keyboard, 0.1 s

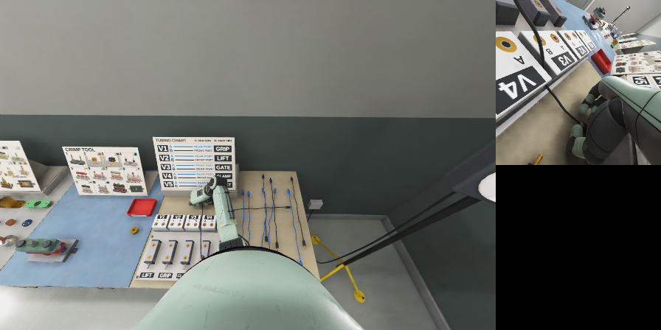R -268 903 484, -3 98 20, -99 -1 -12, 11, tips 22 35 129, 23 79 130, 8 51 86, -13 49 77. Base. Head 0 49. Camera 903, 0 75 66, 100 0 0

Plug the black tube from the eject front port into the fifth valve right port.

> r5 s2 x1 index -1 0 0 ring 0 0 1
